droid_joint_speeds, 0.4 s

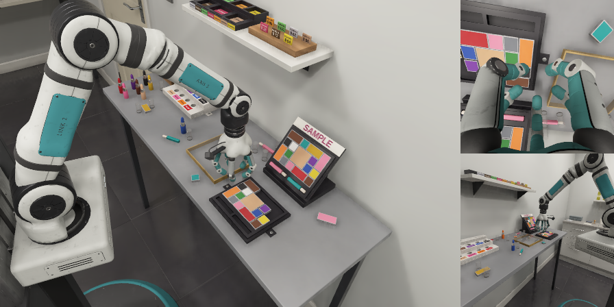R joints -12 23 110 -2 47 -47, 548 98 78, 1 -2 -100, 50 86 -2, 51, tips 0 -34 147, 32 -10 146, 20 27 146, -19 26 147, -32 -11 146. Torso joints 662. Base. Camera 278 -606 826, 25 70 -67, 94 -34 0

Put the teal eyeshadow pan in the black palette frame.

[-0.15, -0.17, 0.27, 0.02, -0.13, -1.19, 0.67, 0.000, 0.000, 0.000, 0.000, 0.000, 0.000, 0.000, 0.000, 0.000, 0.000, 0.000, 0.000, 0.000, 0.000, 0.000, 0.000, 0.000, 0.000, 0.000]
